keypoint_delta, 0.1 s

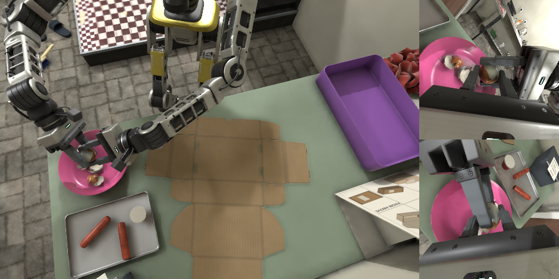R -320 620 172, 39 76 -51, -5 -54 -84, 40. L -315 612 177, -92 34 -17, -37 -66 65, 41. Base. Camera 1498, 4 94 35, 100 -4 0

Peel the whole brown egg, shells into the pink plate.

R488504497495499494495505503 L504498500503504496498496505 B500500500
